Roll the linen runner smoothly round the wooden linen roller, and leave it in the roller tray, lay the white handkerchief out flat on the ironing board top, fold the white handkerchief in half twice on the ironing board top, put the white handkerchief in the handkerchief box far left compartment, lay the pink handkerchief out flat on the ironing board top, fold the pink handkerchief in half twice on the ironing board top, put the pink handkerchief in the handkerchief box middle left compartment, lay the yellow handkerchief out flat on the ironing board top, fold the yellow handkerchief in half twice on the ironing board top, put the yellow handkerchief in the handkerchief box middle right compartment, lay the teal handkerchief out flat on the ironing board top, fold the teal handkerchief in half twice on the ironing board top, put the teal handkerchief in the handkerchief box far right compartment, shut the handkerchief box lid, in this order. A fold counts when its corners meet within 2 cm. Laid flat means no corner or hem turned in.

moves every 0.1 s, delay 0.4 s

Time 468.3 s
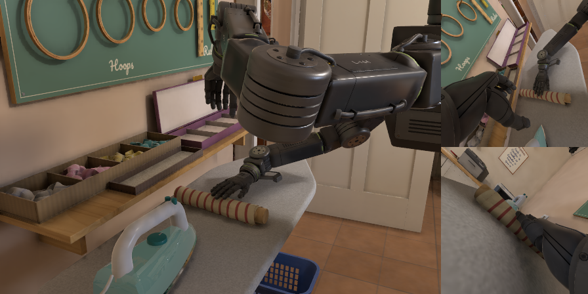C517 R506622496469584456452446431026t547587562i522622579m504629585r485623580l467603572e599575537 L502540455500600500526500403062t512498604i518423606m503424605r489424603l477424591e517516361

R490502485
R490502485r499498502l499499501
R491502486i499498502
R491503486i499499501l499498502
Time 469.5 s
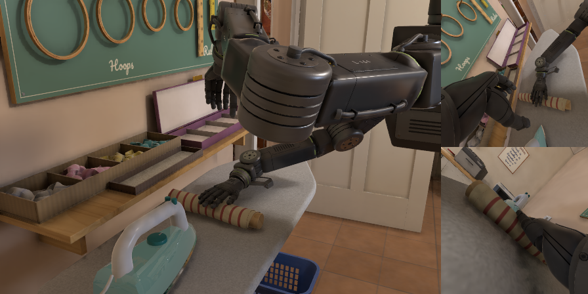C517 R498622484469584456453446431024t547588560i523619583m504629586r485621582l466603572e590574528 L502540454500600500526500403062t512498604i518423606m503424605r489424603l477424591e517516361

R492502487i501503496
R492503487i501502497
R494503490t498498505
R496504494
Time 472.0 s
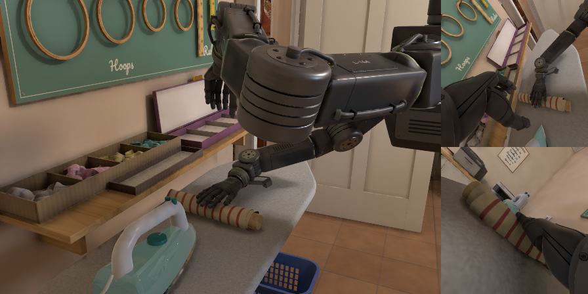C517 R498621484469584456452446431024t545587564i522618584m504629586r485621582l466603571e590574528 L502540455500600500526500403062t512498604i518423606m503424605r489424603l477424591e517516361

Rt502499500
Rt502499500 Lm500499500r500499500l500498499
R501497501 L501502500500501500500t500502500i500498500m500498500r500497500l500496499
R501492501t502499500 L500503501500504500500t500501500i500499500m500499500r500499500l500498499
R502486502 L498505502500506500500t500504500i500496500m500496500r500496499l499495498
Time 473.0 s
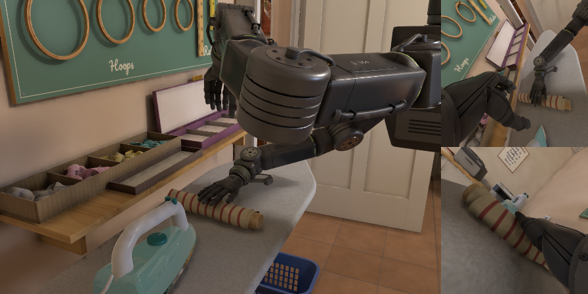C517 R498619485469585456452447430025t548586563i522619584m504629586r485621582l466603571e592574530 L502540455500600500523500403065t512500604i518422606m503422605r489422602l477421590e517517361

R516477519503503498500 L496521516497516501500
R520476522503502498500e519485533 L495524518497516501500m500499500r500499500
R523475525503502498500 L495526520497517501500
R526476529503502497500 L496528521497517501500
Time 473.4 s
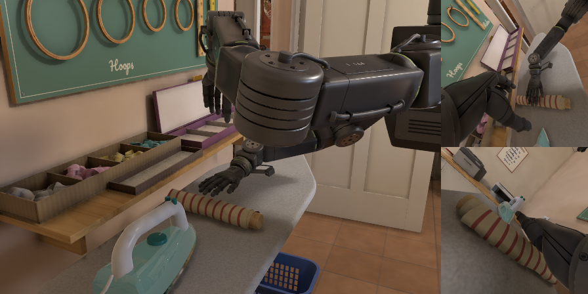C517 R500612487470586458450449430024t547587562i522619584m504629586r485621582l466603571e595572537 L500544457500600499510499401071t512503604i518419606m503419605r489419602l477418589e515519364

R528477532502503497500 L496529521496517501500t501501500i500499500m500499500r500499500l500499500
R529477534502502497500 L495530521497516501500
R530477535502502498500 L495531520497516500500m500499500
R529476534503502498500 L496531519497516500500
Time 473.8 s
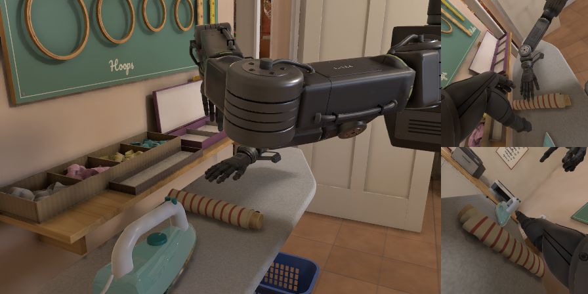C517 R505606493471588462447452430024t547587562i522619584m504629586r485621582l466603571e599568545 L499550462499600496495496400072t512503604i518418606m503418605r489418602l477417589e512521370

R529475535503505497500 L497531516497514501500
R527475535503509496500e532474527 L498530513498511501500
R527475537503513496500e535471526 L499530511499508501500r500499500e497510515
R528474539503515496500 L499529511500507501500e498510514
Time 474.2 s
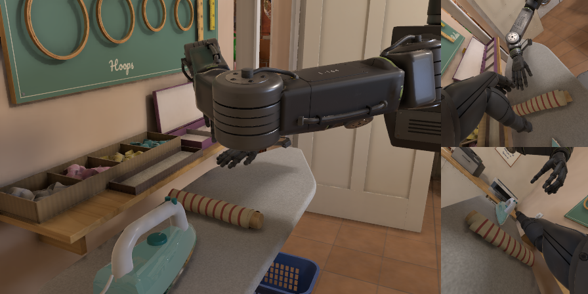C517 R513598503472589465444455430024t547587562i522619584m504629586r485621582l466603571e608563554 L497559468498600492478492403074t513504604i518417606m503417605r489417602l477418589e508525378

R529474543503515495500 L499529511500506501500e498510514
R531473547503516495500 L498529511500506500500e499512515
R532473550503516495500 L499531511500506500500e499513515
R532473552503516496500 L498531512501506500500
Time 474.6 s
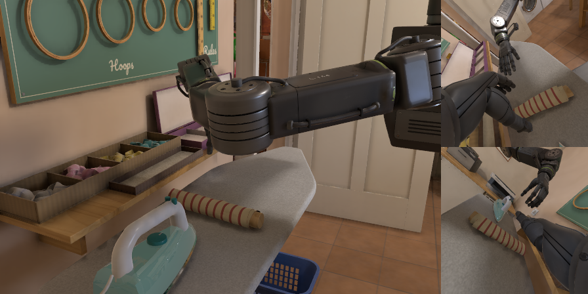C517 R521591514472591470437460434024t547587562i522619584m504629586r485621582l466603571e618556562 L496568473497599490465489407074t513504604i518417606m503417605r489417602l477418589e506529385

R533473554503516495500 L499532511501506501500t500501500i500499500m500499500
R534474556503516495500 L499533510501506501500
R535473559503516495500 L499533509500506501500
R536473560503516495500 L499534507500506500500
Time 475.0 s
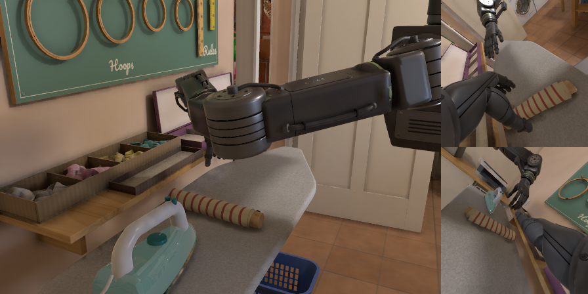C517 R530582529472594478425465444024t547587562i522619584m504629586r485621582l466603571e631546569 L495577476496599490459489410074t513504604i518417606m503417605r489416602l477418589e506532390

R530478550503513496500 L499527505500505500500
R520485533 L500518503
hold
hold
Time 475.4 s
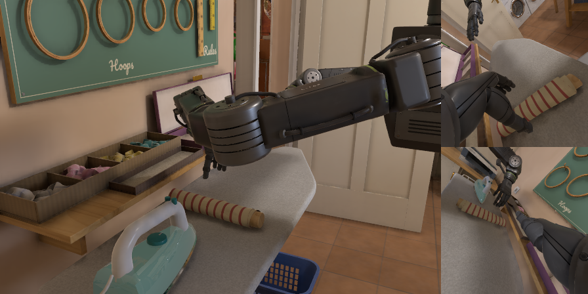C517 R540574546474595486415470457024t547587562i522619583m504629586r485621582l466603571e645535571 L494587480495599491453490412076t513505604i518416606m503416605r489416602l477418589e506537394

hold
hold
L501502500l500498499
L501508501
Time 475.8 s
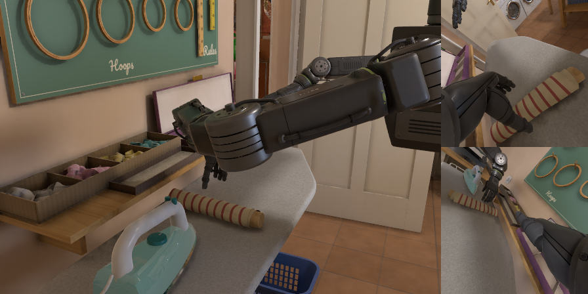C517 R548568559476597491410474466025t547587562i522619583m504629586r485621582l466603571e653528571 L494594481495599491449490414076t513505604i518416606m503416605r489416602l477418589e506540397

L501515502m500499500r500499500
L502520502
L502522501t500501500i500499500
L501522500
L500522499
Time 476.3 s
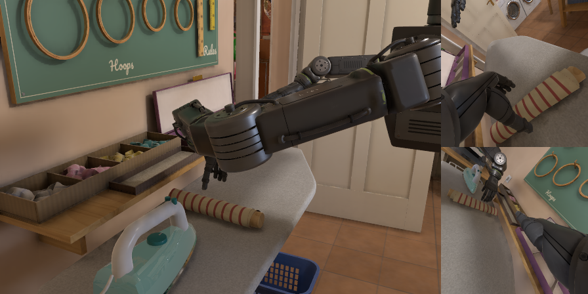C517 R548568559476597491409474466025t547587562i522619583m504629586r485621582l466603571e653528571 L494594481495599491449490415076t513505604i518416606m503416605r489416602l477417588e506540398

L499521499
L499520500
L500520499e502505504
L501519499
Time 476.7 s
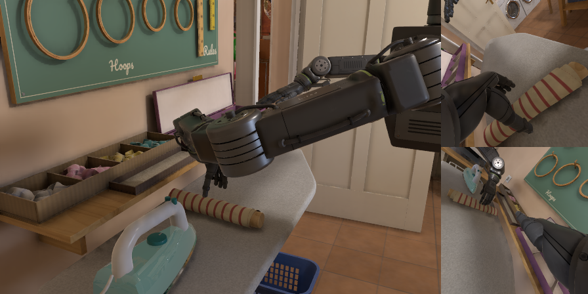C517 R548568559476597491409474466025t547587562i522620583m504629586r485621582l466603571e653528571 L494600482495599491449490415078t513506604i518415606m503416605r489415602l477416588e507543399

L501518499
L501517499
hold
L501508499
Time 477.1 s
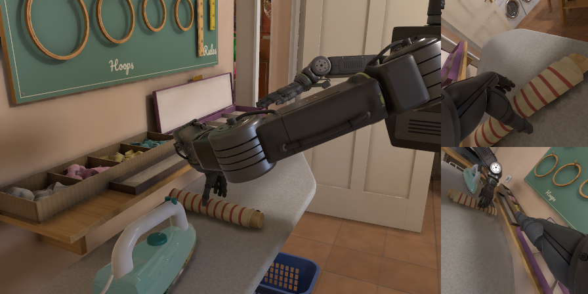C517 R548568559476597491409474466025t547587562i522620583m504629586r485621582l466603571e653528571 L494607482495599491449490415078t513506604i518415606m503416605r489415602l477416588e508546401

hold
hold
hold
Ri501501498
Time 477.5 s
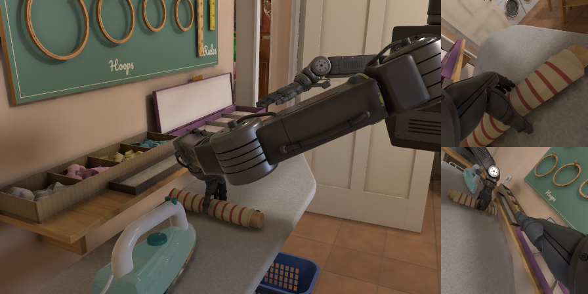C517 R548568559476597491409474466025t547587562i522620582m504629586r485621582l466603571e653528571 L494612482495599491449490414078t513506604i518415606m503416605r489415602l477416588e509548401

Lt500496500i500502500m500502500r500503500l500502501
Lt500494500i500504500m500505500r500505500l500504502
L500500498t500492500i500506500m500507500r500507500l500506503
L500501498t500489500i500510500m500511500r500511500l500509503
Lt500494500i500510500m500505500r500505500l500504502
Lt500494500i500503500m500505500r500505500l500504501
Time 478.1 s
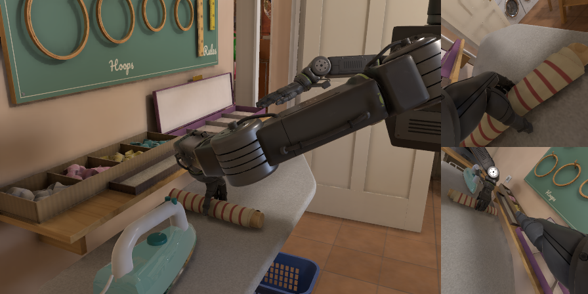C517 R548568559476597491409474466025t547587562i523619583m504629586r485621582l466603571e653528571 L494613482495599491449490415075t513504604i518417606m503417605r489417602l477417588e509548402

Li500503500m500503500l500502500
Lt500495500i500500499m500502500r500505500l500505500
Lt500486499i500506499m500504499r500505500l500504500
Lt499500500i500501500m500501500r501500500l500499500
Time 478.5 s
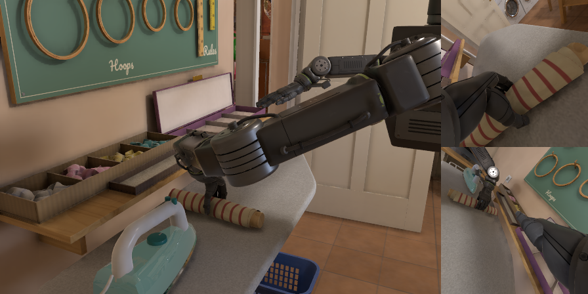C517 R548568559476597491409474466024t547587562i523619583m504629586r485621582l466603571e653528571 L494613482495599491449490415055t513494604i518428606m503426605r489426602l477425592e509548401

Lt500499500i500502500m500502500r500502500l500502500
Lt500499500i500505500m500505500r500505500l500505500
L500501498t500494500i500508500m500508500r500508500l500507500
Lt500490500i500512500m500512500r500511500l500510500
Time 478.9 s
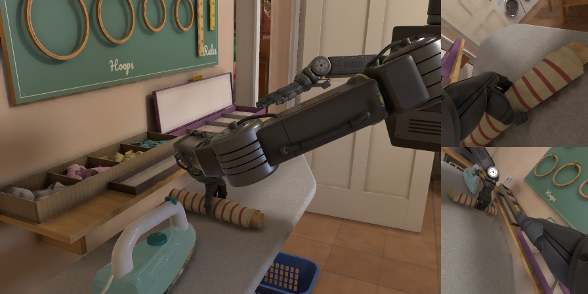C517 R548568559476597491409474466024t547587562i523619583m504629586r485621582l466603571e653528571 L494613482495599491449490415043t513486604i518430605m503430605r489431602l477430592e509548401

Lt500493500i500503500m500501500r500504500l500503500
Lt501480496i500508498m500503498r500504500l500502500
Lt502467491i499514497m500506498
Lt502466490i499516497m500508498
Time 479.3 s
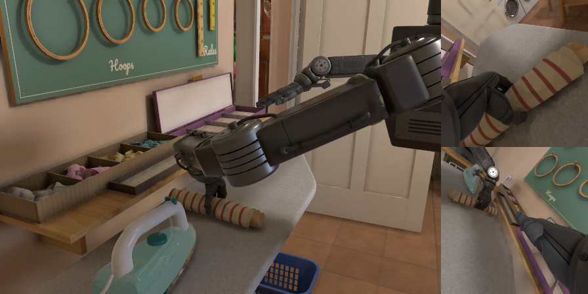C517 R548568559476597491409474466025t547587562i523619583m504629586r485621582l466603571e653528571 L494613482495599491449490415041t513488605i518435605m503434605r489435602l477435592e509548401

Lt502467490r501505499l500501500
Li500517496l500502500
Ri500502498 Li500518496m501510498l500503500
Lt502467490
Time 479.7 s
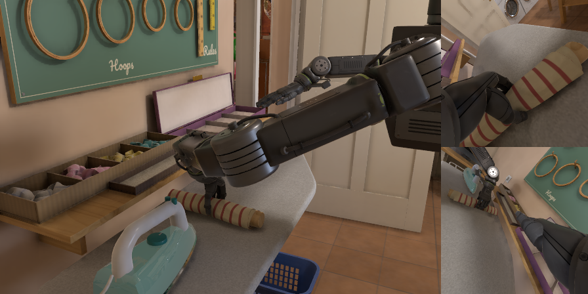C517 R548568559476597491409474466025t547587562i523619583m504629586r485621582l466603571e653528571 L494613481495599491449490415039t513487605i517435605m503435605r489436603l477437592e509548401

Lt502466489
Ri500502498 Ll500503500
Li500518496
hold
hold
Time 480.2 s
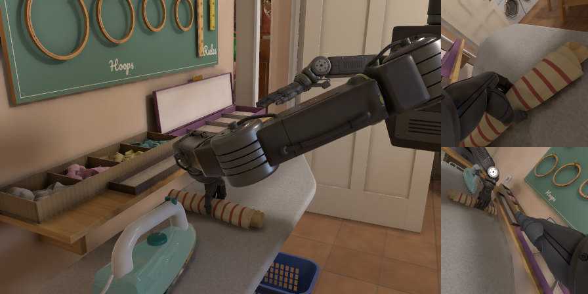C517 R548568559476597491409474466025t547587562i523621581m504629586r485621582l466603571e653528571 L494613481495599491449490415039t514487605i517435605m503435605r489436603l477438592e509548401

hold
Lm500510497
hold
hold
hold
Lr500505499
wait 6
L502498499
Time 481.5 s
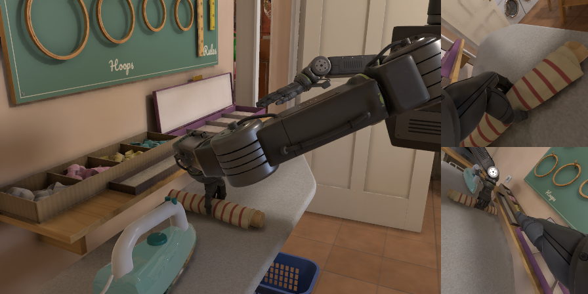C517 R548568559476597491409474466026t547587562i523621581m504629586r485621582l466603571e653528571 L494613481495599491449490415039t514487605i518435605m503435605r489436603l477438592e509548401

L504496498
L505494498
L506492497
L507491497
L508490496
L509489495501500501500
L512489495
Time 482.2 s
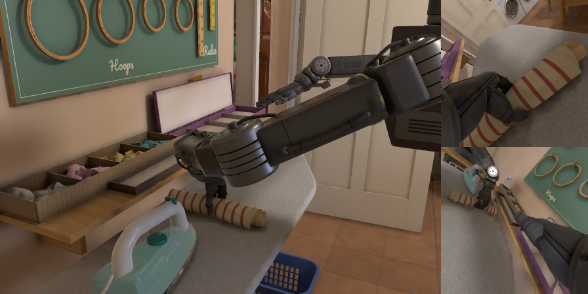C517 R548568559476597491409474466026t547587562i523621581m504629586r485621582l466603571e653528571 L494612481495599491449490415039t515486605i518435605m503435605r489437602l477439592e509548400

L514488495
L515487495
L514485496
L512483497
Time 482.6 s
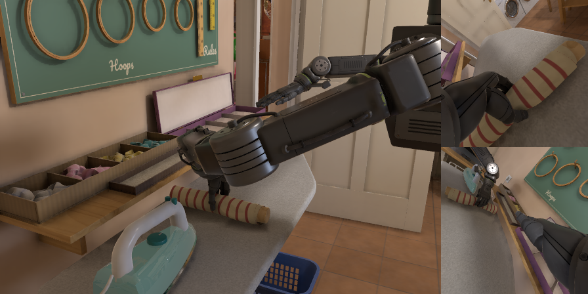C517 R548568559476597491409474466026t547587562i523621581m504629586r485621582l466603571e653528571 L496609480494599491449490414038t515486605i518435605m503435605r489437602l477439592e509546398

L509479500500498499500
L506474503500497499500
L504469504501496499500
L503464505501495499500e495484497
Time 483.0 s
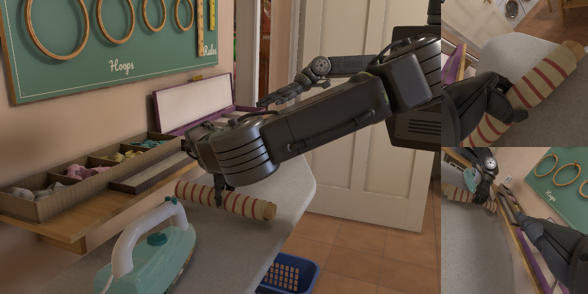C517 R548568559476597491409474466026t547587562i523621581m504629586r485621582l466603571e653528571 L500605479493599492449490414038t515486605i518435605m503435605r489437602l477439592e509545394

L502461505502495499500e495482497
L501460504502495499500
L500463504502495499500
L498468504501495499500
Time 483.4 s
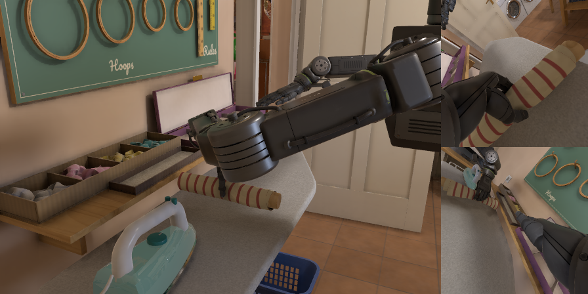C517 R548568559476597491409474466026t547587562i523621581m504629586r485621582l466603571e653528571 L502598480494600492451490413038t515486605i518435605m503435605r489437602l477439592e508542393

L497474504502491499500
L495479505502487499500
L494483505503484500500
L493484506503483500500
